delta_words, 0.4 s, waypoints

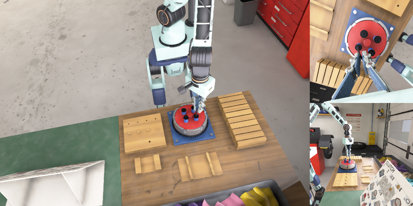R 90 763 571, 0 100 0, -71 -1 71, 8. Base. Camera 903, -10 77 62, 99 13 0

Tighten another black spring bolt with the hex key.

R right 2 near 1 cw 19 close 8 B500500500
